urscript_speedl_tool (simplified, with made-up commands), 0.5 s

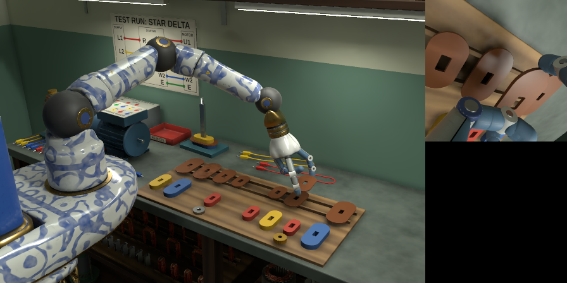R 222 629 1151, 31 93 -19, 79 -37 -49, 84, tips 0 28 101, 51 28 147, -57 28 146. Base. Camera 693, -1 39 92, 100 3 0

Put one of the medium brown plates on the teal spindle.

speedl(in_tool([0.072, -0.133, -0.161, -0.02, 0.24, -0.61]), a=5)
rq_move(130)
set_thumb([0.000, 0.000, 0.000])
set_index([0.000, 0.000, 0.000])
set_middle([0.000, 0.000, 0.000])
set_base([0.000, 0.000, 0.000])
